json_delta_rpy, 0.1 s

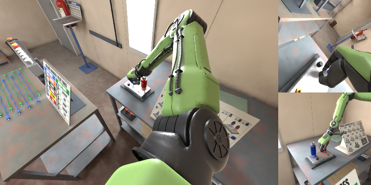R 482 -492 942, 3 -25 -97, 99 11 0, 8, tips 15 31 124, 15 62 125, 7 45 63, -10 43 56. Base. Head -52 50. Camera 97 -61 1514, 39 -51 -77, -79 -61 0

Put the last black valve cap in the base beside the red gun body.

{"arm": {"position": {"x": -2.9, "y": 0.2, "z": -1.6}, "grip": 0.00}}
